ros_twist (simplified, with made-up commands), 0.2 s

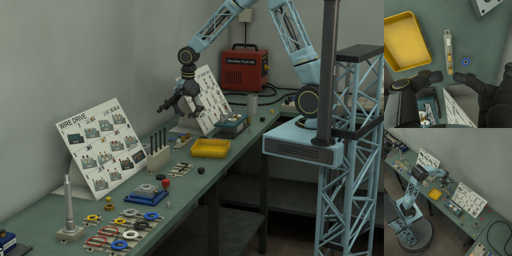R 629 97 133, 6 1 -100, 99 9 6, 21, tips 0 -23 158, 30 125 157, 0 21 160, -30 125 156. Base. Camera -812 2098 809, 55 -78 -28, -82 -57 -1

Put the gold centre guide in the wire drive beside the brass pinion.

twist: {linear: {x: 0.042, y: 0.036, z: -0.086}, angular: {x: -0.01, y: -0.01, z: 0.53}}
gripper: {position: 0.021}
thumb: {thumb_x: 0.000, thumb_y: 0.000, thumb_z: 0.000}
index: {index_x: 0.000, index_y: 0.000, index_z: 0.000}
middle: {middle_x: 0.000, middle_y: 0.000, middle_z: 0.000}
ring: {ring_x: 0.000, ring_y: 0.000, ring_z: 0.000}
cmd_vel: {linear: {x: 0.000, y: 0.000}, angular: {z: 0.00}}
